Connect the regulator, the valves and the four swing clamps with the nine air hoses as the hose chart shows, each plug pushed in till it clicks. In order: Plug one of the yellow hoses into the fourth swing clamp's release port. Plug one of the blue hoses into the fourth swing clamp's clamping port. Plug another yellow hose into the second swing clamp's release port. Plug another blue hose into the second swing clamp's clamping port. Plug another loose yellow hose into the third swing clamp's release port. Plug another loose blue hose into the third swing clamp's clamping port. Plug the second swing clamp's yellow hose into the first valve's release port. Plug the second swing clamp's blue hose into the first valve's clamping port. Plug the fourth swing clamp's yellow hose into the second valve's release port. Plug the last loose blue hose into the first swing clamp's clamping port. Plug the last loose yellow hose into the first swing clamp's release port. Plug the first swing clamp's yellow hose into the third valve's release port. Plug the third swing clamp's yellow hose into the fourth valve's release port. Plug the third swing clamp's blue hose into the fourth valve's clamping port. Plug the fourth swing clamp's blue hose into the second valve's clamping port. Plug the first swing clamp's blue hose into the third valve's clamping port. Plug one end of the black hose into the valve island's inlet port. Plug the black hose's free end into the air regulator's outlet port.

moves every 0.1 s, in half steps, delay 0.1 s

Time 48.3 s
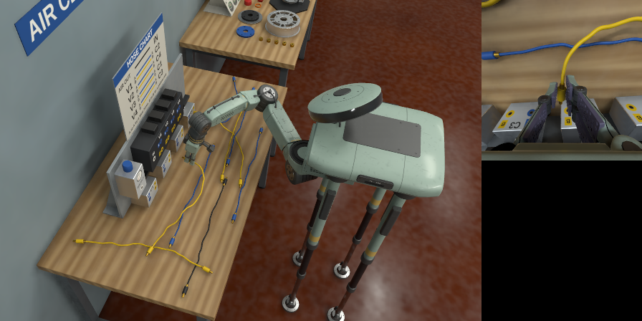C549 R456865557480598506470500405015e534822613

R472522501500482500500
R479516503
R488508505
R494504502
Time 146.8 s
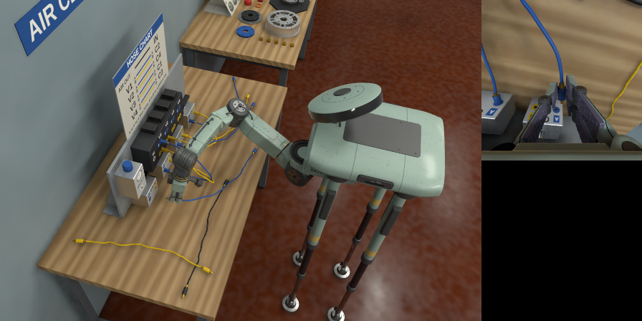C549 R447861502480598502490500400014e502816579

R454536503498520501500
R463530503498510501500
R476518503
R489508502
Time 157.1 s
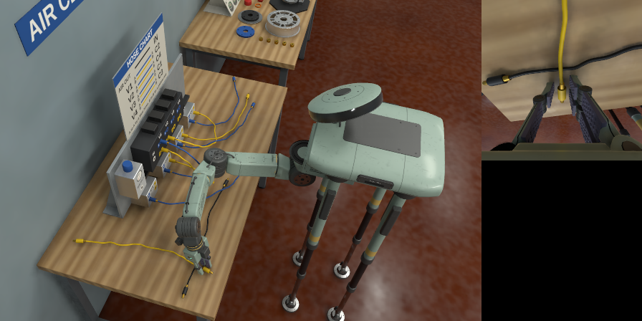C549 R480878437518598491544500590027e485837530

hold
hold
hold
hold
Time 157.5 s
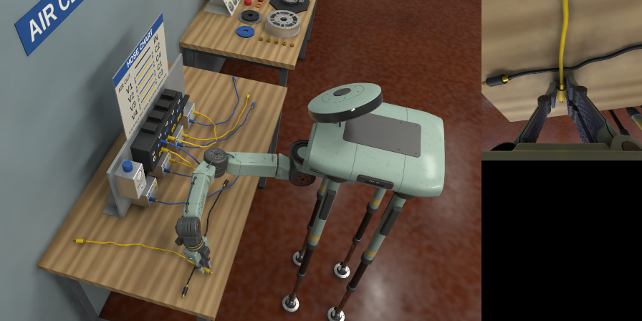C549 R480878437518598491544500590015e485837530

hold
hold
hold
hold
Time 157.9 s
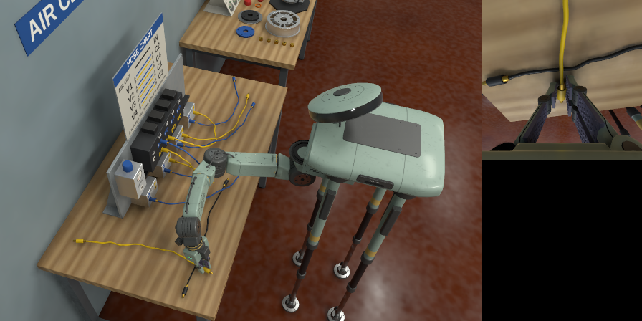C549 R480878437518598491544500590015e485837530

R498476504
R496452511499504498500
R496438517499516498500
R497436518502528499500e506460522
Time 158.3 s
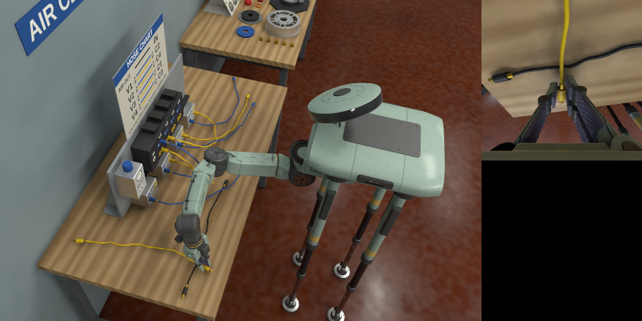C549 R479873438518598490545501589014e485835530

R499446517502534499500
R500454516499536498500
R501464513499536498500
R501468513499538498500
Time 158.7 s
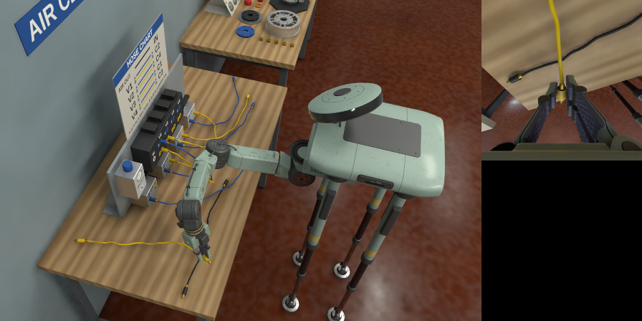C549 R479861442516598486565500576014e486828535

R502472511499538498500e507476529
R501472513499538498500
R502470514499538498500
R502472514500536500500
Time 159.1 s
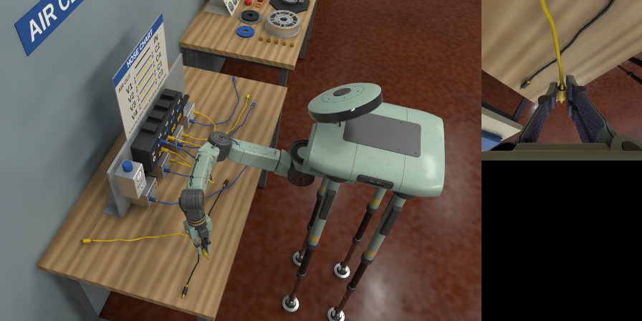C549 R479854444512597480584501554014e487823541

R502472514500538500500
R502470514499538498500e511472525
R503470516499538498500e514468525
R502470517499536498500
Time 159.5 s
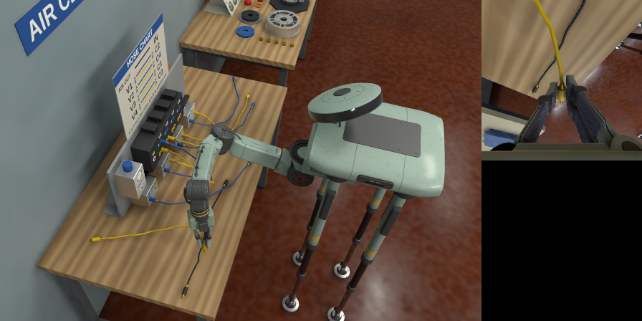C549 R480848448506597477596500529014e489818546

R503470519500536500500
R503472521500536500500
R503472521500538500500e506492519
R503470524499538498500e503498516
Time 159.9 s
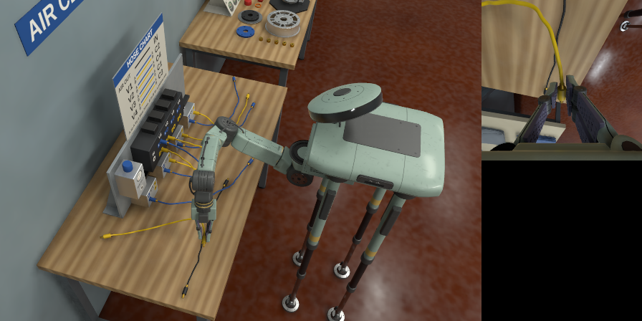C549 R481842451501597476600500505014e493812551

R504472526499538498500
R504474529500538500500
R505476530500538500500
R505478533500536500500e506498522
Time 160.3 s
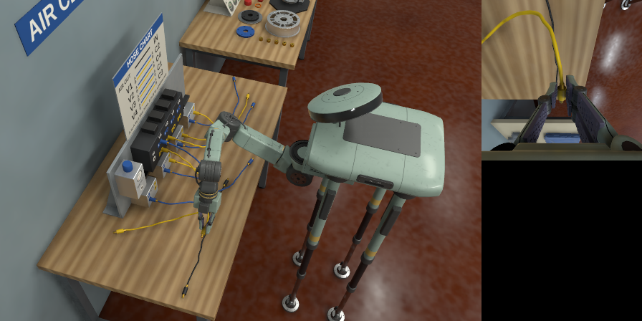C549 R481836457493597475596500473014e495809556

R505478536498538501500e506500522
R506480537500538500500
R506482540500536500500
R506482540500536500500
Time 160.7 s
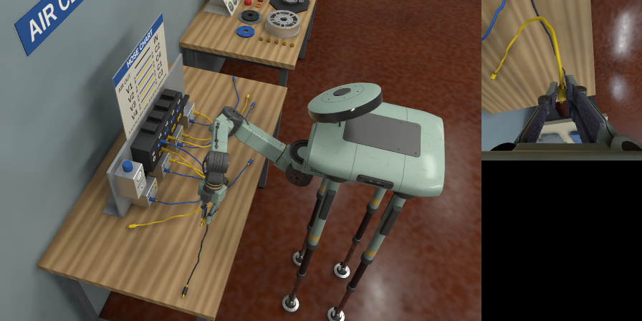C549 R483831465486596478584500446014e497807561

R504486544500538500500
R507488547500538500500
R507490550500536500500e515500532
R502492551500538500500e511508530
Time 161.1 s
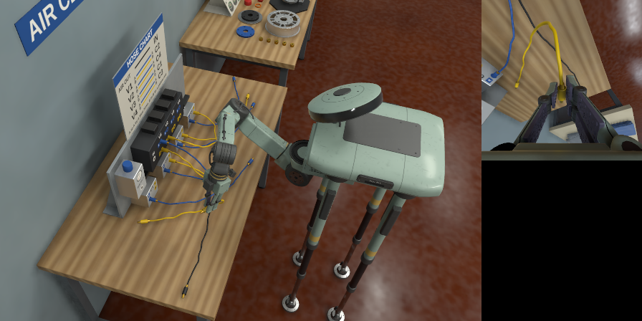C549 R484828474480596482566500425014e503803569

R497496554500538500500
R494502556500536500500
R486510557501538502500
R477520555501538502500
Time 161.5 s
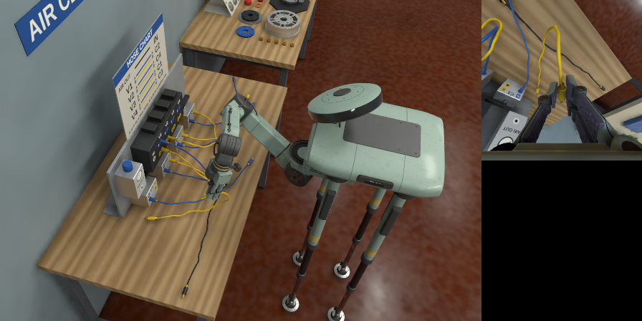C549 R484827486475596488543499410014e507804577

R467530550500538500500
R460538546500536500500
R451550541501538502500
R444556536500536503500e507508517
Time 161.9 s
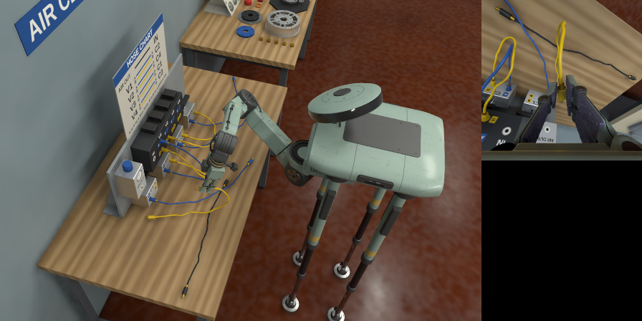C549 R478833498472596495515500401014e511805584

R434564537500536503500
R428570539500534503500
R424574538498528501500
R424574535498520501500e489532509
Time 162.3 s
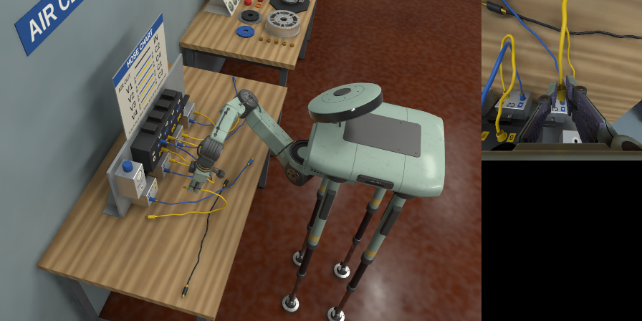C549 R464847506471596503489500401014e511808587

R426570534501512502500
R426568534500508503500
R434562528
R449548524
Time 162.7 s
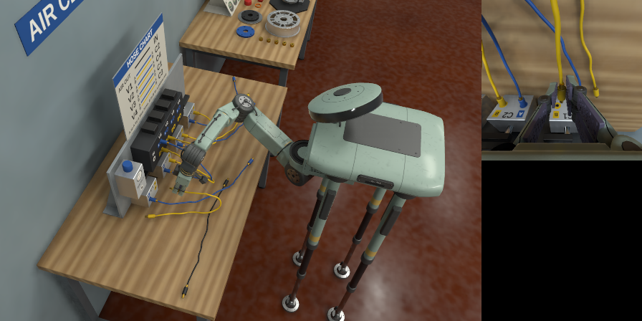C549 R448862514471596507477500403014e508817589

R465532518501500502500e497514503
R480518510
R488508505
R494506502
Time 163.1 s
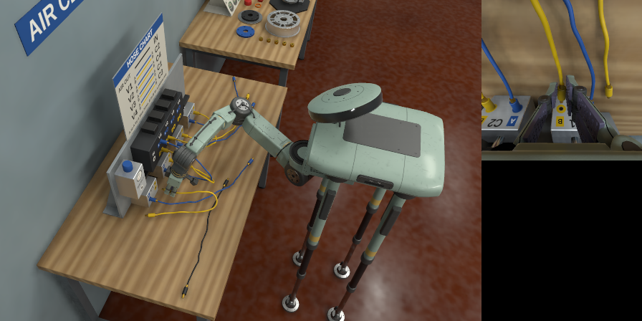C549 R440870518471595507476500403014e507821589

hold
hold
hold
hold
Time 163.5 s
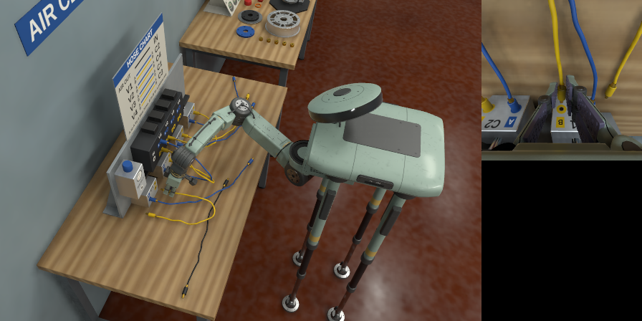C549 R439871518471595507477500403014e506821589

hold
hold
hold
hold
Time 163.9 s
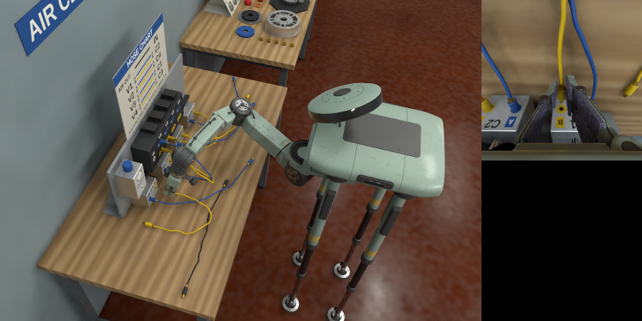C549 R439871518471595507477500403014e506821589

hold
hold
hold
hold
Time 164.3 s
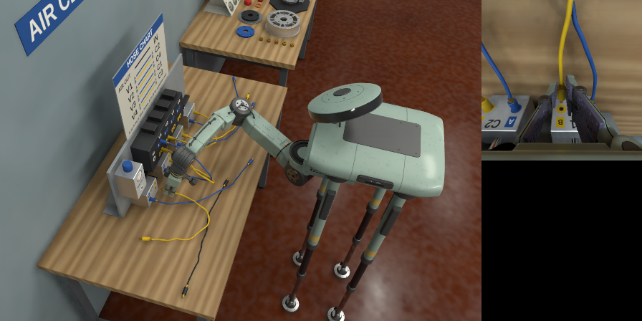C549 R439871518471595507477500403014e506821589

hold
hold
hold
hold
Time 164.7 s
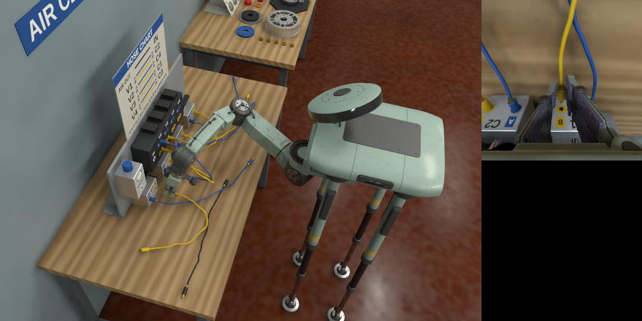C549 R439871518471595507477500403014e506821589

hold
hold
R491498502
R483498505
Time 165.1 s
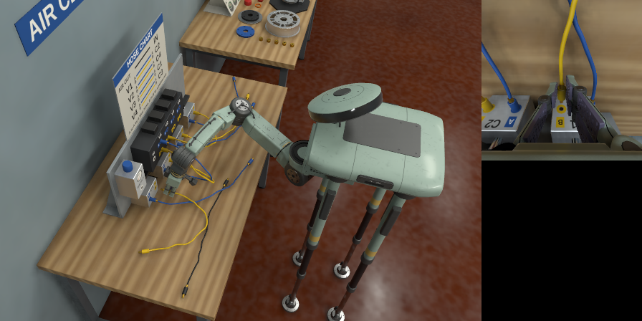C549 R439871518471595507477500403014e506821589

R478498506
R480500504
R484500503
R486500502
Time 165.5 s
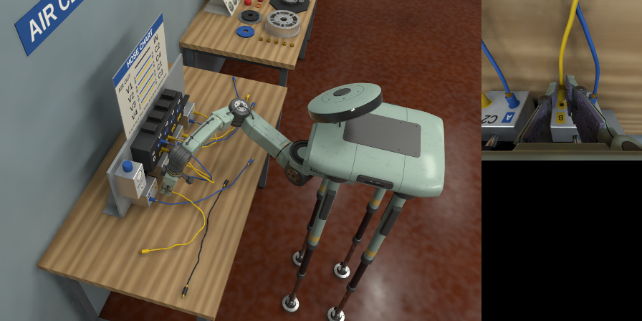C549 R435871519471595507476500403014e505822588

R486498502
R484498503
R483500505
R480500504
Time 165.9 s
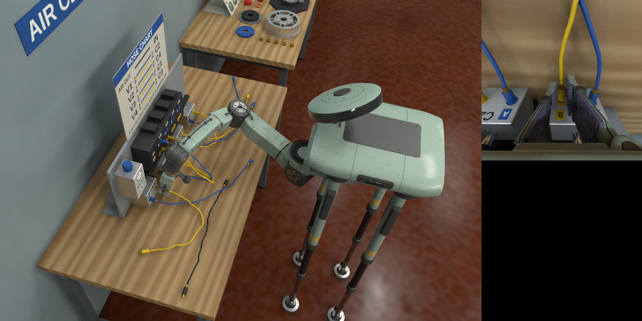C549 R432871520472596507477500403014e504823587

R483500505
R480500504
hold
hold
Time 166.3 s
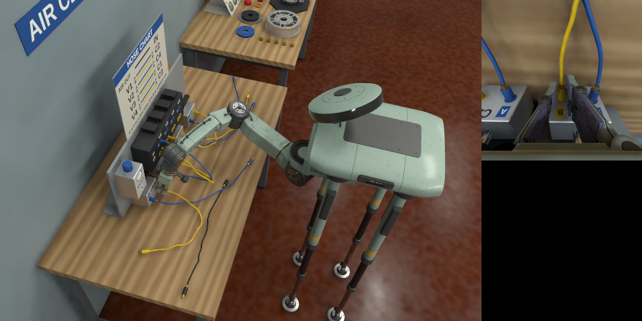C549 R431870520472596507477500403014e504823586

hold
hold
hold
R496500501
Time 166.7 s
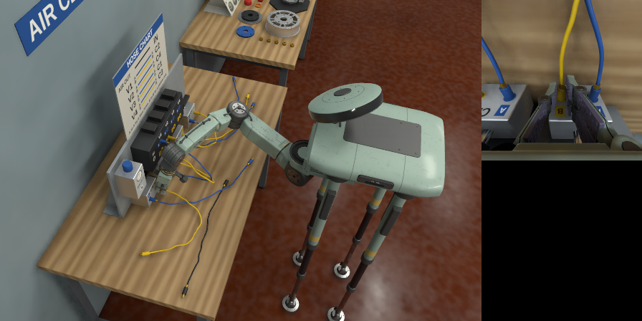C549 R430870521472596507477500403014e503823586

R500500500e507494508
Re505490503
R500500500
hold
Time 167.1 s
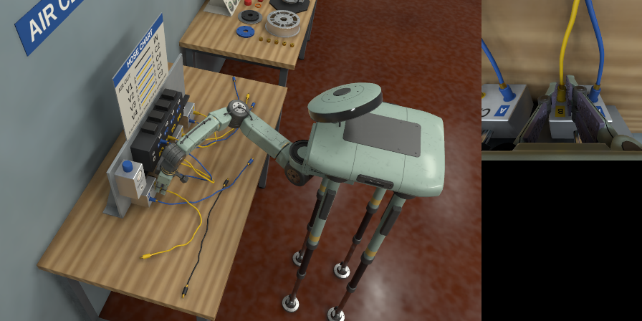C549 R430871521471595507477500403014e504822587

hold
R500500500500500500512
hold
hold
hold
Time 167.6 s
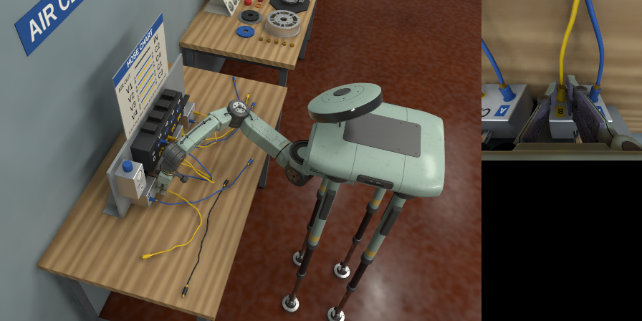C549 R430871521471595507477500403019e504822586

hold
hold
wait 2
R511478498
R525456492
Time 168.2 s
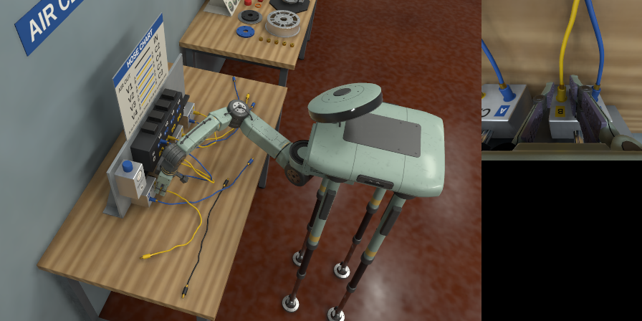C549 R430871521471595507477500403027e504822586

R546448473500498500500
R558456451500492500500
R550468424500482497500e489476470
R526484405500472494500e472486447
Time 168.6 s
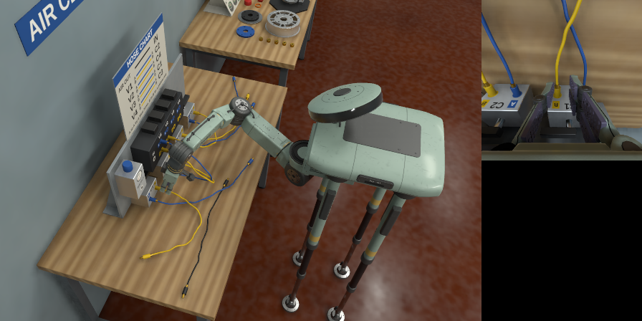C549 R439861515470595506479500402027e505818586

R501496392500466494500e459500429
R485504393499466496500e455510422
R479506388499464496500e457512415
R476506388499464496500e460514410
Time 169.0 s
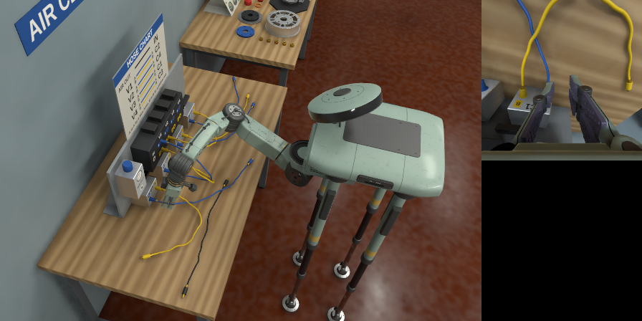C549 R441859496473596501499500400027e498817572

R477506392500464497500e467514409
R477506392500464497500e473514403
R476506394500466497500e479514398
R477508398500468497500e485514398
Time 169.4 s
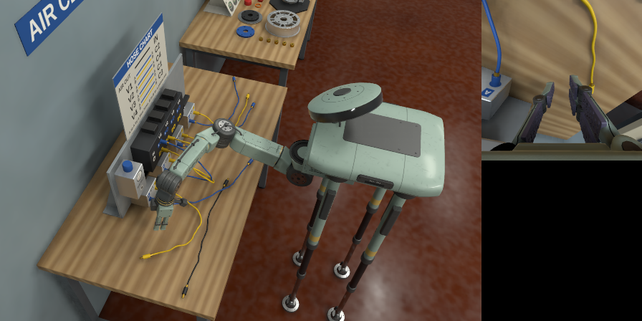C549 R435860469478597493529500404027e490819551

R479512412500474500500e491516412
R479514431500482500500e498514425
R481516458500490500500
R486514481
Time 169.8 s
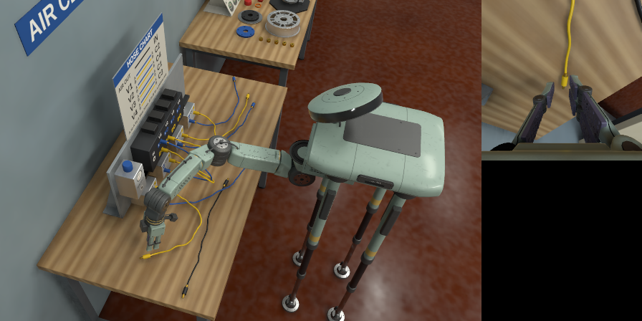C549 R430863450482598490547500412027e488822531

R490512495
R494508500
hold
hold
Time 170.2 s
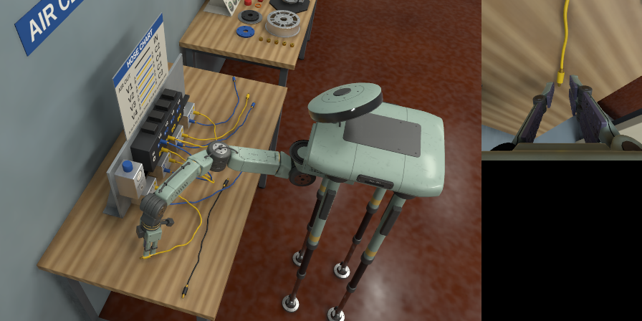C549 R428865447482598490548500412027e487824528

R500500500
hold
R500504500
R501520502500508500500
R504538505500518500500
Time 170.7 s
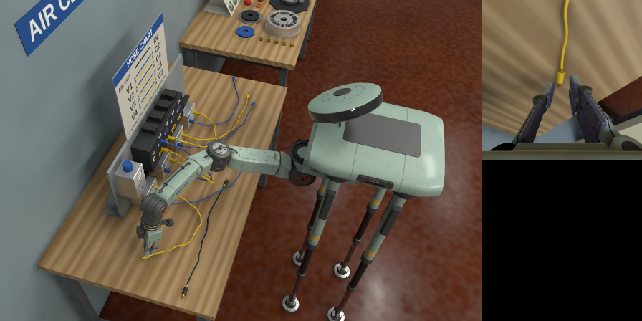C549 R428866447482598490548500412027e487824528

R504548505500520500500
R503548503498516501500
R503536500e497508508
R500522500500502500500e500502503
